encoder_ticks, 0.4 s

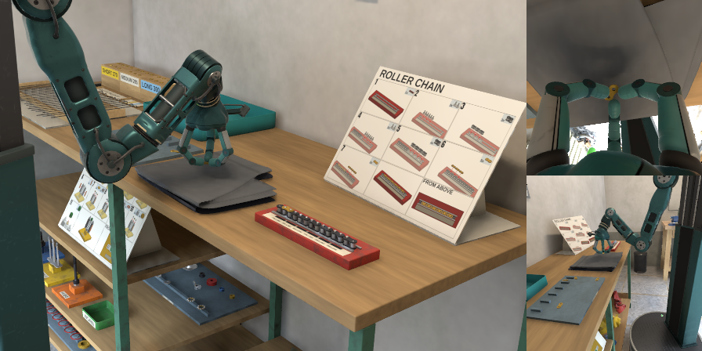R joints 36 12 125 37 -110 140, 395 -152 57, 1 1 -100, -91 -42 -1, 15, tips 0 -17 136, 13 8 136, -13 8 136. Torso joints 655. Base. Camera -835 -966 551, 83 45 -33, 49 -87 3
2461,2182,3466,2473,799,3644,15,0,-17,136,13,8,136,-13,8,136,655,0,0,2048

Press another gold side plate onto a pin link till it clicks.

2630,2223,3406,2450,822,3644,12,0,-14,135,12,6,135,-14,6,136,655,0,0,2048
